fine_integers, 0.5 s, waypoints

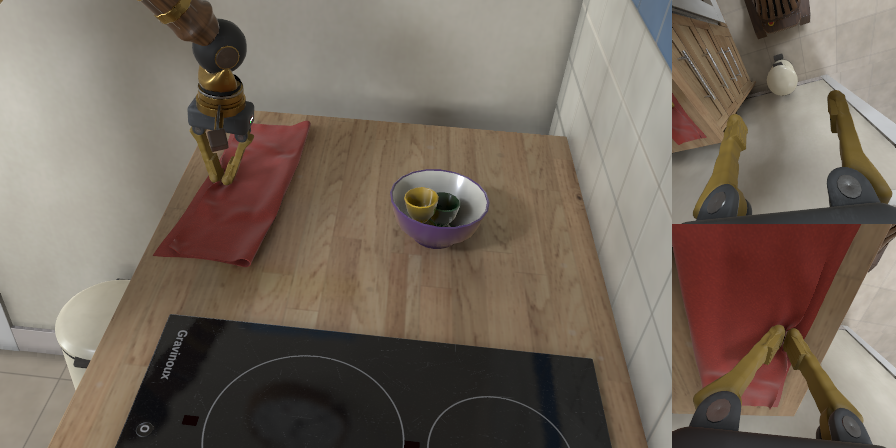R 427 -446 17, 0 6 -100, 7 100 6, 1. L 428 -40 248, 0 1 -100, 0 100 1, 100. Camera -428 -702 640, 77 7 -63, 11 -99 3
42705,-44639,1744,1152,31360,881,144,42802,-3993,24759,-6,-31410,-85,10000

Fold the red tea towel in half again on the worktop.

42665,-44813,3631,1147,31358,881,0,42805,-4005,24760,-6,-31420,-70,10000
